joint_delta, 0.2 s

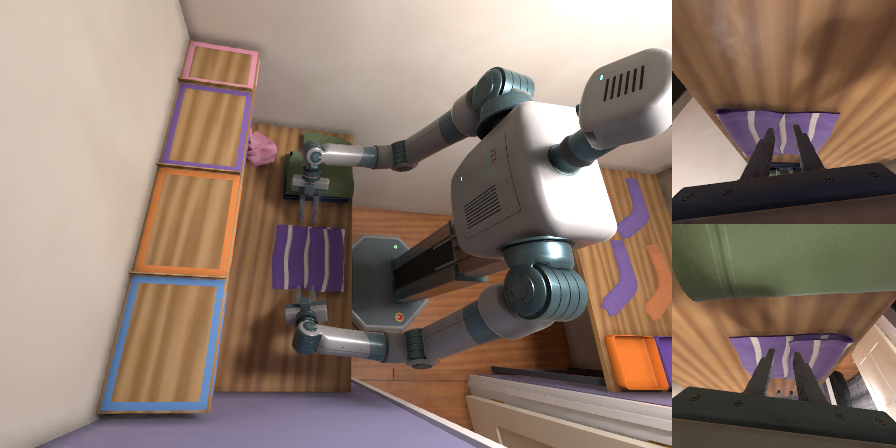R joints 8 10 -8 93 50 -94 113, 492 -103 64, -3 62 -78, -99 11 13, 34. L joints 7 15 -5 93 55 -94 110, 488 165 63, -2 -63 -78, 98 12 -13, 34. Torso joints 939. Base. Camera 577 339 1202, -16 -35 -92, -98 -1 17

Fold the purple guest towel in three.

R532499473476470507485500 L533499471479466507485500 B500500500
